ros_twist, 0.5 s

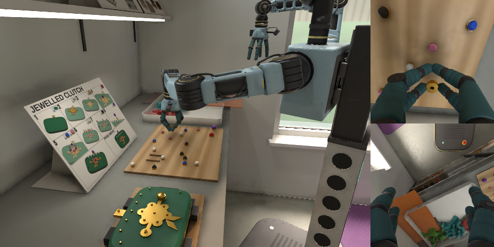R 365 -249 327, 0 0 -100, 0 100 0, 112, tips 19 -66 131, 19 66 131, -19 66 131, -19 -66 131. L 536 215 50, 2 -3 -100, 83 55 0, 0, tips 19 6 130, 19 -6 130, -19 -17 131, -19 17 131. Base. Camera -167 1001 476, 58 -73 -36, -78 -62 0

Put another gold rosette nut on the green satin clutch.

right_twist: {linear: {x: 0.000, y: 0.000, z: 0.000}, angular: {x: 0.00, y: 0.00, z: 0.00}}
right_gripper: {position: 0.112}
right_thumb: {thumb_x: 0.000, thumb_y: 0.000, thumb_z: 0.000}
right_index: {index_x: 0.000, index_y: 0.000, index_z: 0.000}
right_middle: {middle_x: 0.000, middle_y: 0.000, middle_z: 0.000}
right_ring: {ring_x: 0.000, ring_y: 0.000, ring_z: 0.000}
left_twist: {linear: {x: -0.028, y: 0.042, z: 0.001}, angular: {x: 0.00, y: 0.00, z: -0.05}}
left_gripper: {position: 0.000}
left_thumb: {thumb_x: 0.000, thumb_y: 0.000, thumb_z: 0.000}
left_index: {index_x: 0.000, index_y: 0.000, index_z: 0.000}
left_middle: {middle_x: 0.000, middle_y: 0.000, middle_z: 0.000}
left_ring: {ring_x: 0.000, ring_y: 0.000, ring_z: 0.000}
cmd_vel: {linear: {x: 0.000, y: 0.000}, angular: {z: 0.000}}
